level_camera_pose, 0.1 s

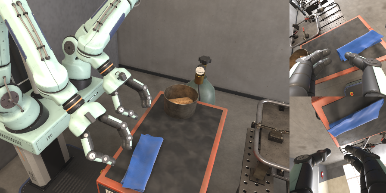R -81 542 453, 63 73 -28, 64 -28 71, 40, tips 0 -32 177, 15 31 178, -15 31 178. L -19 542 657, 61 75 -26, -63 26 -73, 40, tips 0 32 177, 15 -30 178, -15 -30 178. Camera 701, 0 59 80, 100 0 0
R480636363563573472564472571040t500500500i500500500m500500500 L495636414561575474437526427040t500500500i500500500m500500500

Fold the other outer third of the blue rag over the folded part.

R479633363563573472564472571040m500500501 L495633414561575475437526427040
